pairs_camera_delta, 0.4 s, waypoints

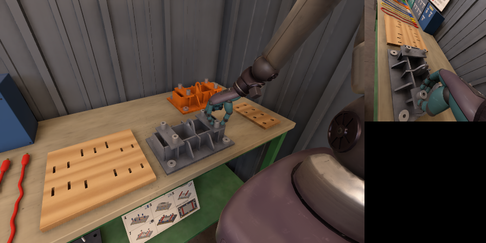R 128 -1 627, -3 82 58, -97 -18 19, 23, tips 14 24 124, 24 62 125, 5 61 125, -10 43 56, -22 41 51. Base. Camera 434, 1 -83 -56

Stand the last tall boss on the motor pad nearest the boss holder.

position x=-7 y=-49 z=-31 rotation rx=+0.1 ry=-1.3 rz=-0.9 grip=+16 thumb thumb_x=+0 thumb_y=-5 thumb_z=+0 index index_x=-1 index_y=+12 index_z=+0 middle middle_x=+1 middle_y=+13 middle_z=+0 ring ring_x=+0 ring_y=-1 ring_z=+7 little little_x=+1 little_y=-2 little_z=+6 | base forward=+0 left=+0 turn_left=+0.0
